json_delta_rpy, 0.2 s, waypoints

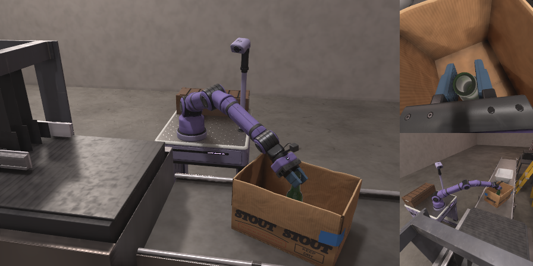R 1038 502 -1, 53 66 -53, 78 -62 -1, 28. Camera 2121 341 654, -90 -17 -41, -18 98 -1

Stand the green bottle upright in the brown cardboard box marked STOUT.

{"arm": {"position": {"x": -0.7, "y": -0.4, "z": -2.6}, "grip": 0.01}}
